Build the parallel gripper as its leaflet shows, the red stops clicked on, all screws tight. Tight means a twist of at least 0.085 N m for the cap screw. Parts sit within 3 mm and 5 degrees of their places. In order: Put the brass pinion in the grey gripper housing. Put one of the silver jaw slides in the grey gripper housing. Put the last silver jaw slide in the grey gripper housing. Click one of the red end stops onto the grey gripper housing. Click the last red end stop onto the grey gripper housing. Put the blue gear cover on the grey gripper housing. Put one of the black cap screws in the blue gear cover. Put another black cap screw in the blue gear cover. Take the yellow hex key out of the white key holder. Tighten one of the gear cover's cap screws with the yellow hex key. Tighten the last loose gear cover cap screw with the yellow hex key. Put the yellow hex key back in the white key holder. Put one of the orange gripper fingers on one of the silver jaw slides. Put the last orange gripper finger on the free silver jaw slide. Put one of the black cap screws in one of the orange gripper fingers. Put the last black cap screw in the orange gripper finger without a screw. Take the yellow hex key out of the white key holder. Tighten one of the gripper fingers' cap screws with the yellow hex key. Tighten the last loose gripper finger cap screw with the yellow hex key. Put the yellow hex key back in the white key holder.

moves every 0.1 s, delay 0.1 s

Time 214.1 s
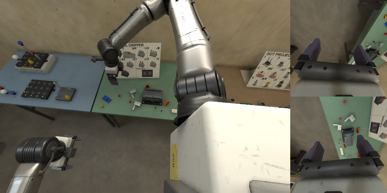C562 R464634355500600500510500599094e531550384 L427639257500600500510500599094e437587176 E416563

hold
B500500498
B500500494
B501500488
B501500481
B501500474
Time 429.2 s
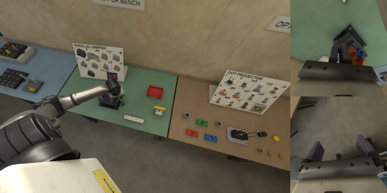C564 R620636193500600500571500430094e601552122 L454700343500600499406500466009e389634297 E545564

L481502508500456500500
L483502508500461500500
L487501507500467501500
L490500505500476501500
L494500503500485500500
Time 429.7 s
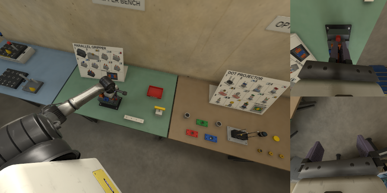C564 R620636193500600500571500430094e601552122 L444700348500600500462500407009e390640289 E545564

L497503502
L500506501500498500500
L501505500
L500504499
L500502500
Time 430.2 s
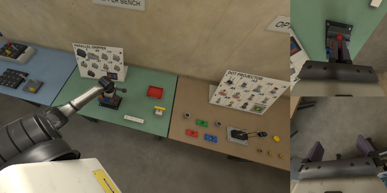C564 R620636193500600500571500430094e601552122 L442702349500600500476500403009e391641287 E545564

hold
hold
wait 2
L500501500
L500502500
L500503501
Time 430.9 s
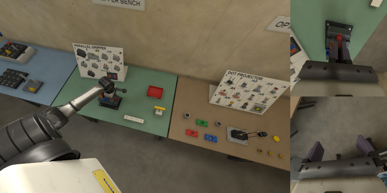C564 R620636193500600500571500430094e601552122 L442703349500600500476500403009e391641287 E545564

L500503501
L500502500
L500503499
L500503500
L500504500
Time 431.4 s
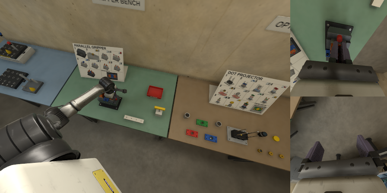C564 R620636193500600500571500430094e601552122 L442704349500600500476500403009e392642287 E545564

L500503500
hold
L500500500
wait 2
L500500500500500500515
L500500500500500500507
hold
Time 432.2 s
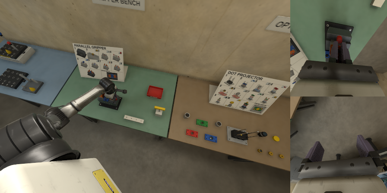C564 R620636193500600500571500430094e601552122 L442705349500600500476500403009e392642287 E545564

hold
hold
hold
hold
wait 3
L500492500
